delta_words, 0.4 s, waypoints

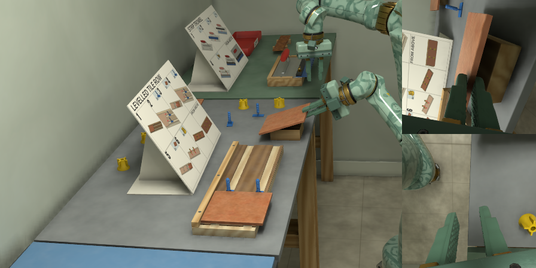R 320 663 2028, 0 100 0, -100 0 0, 26. L 265 718 1850, -87 41 26, 40 91 -12, 8. Base. Camera 799, -4 38 92, 99 10 0

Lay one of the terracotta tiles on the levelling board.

R right 0 L left 23 up 49 near 38 tipleft 1 close 8 B500500500
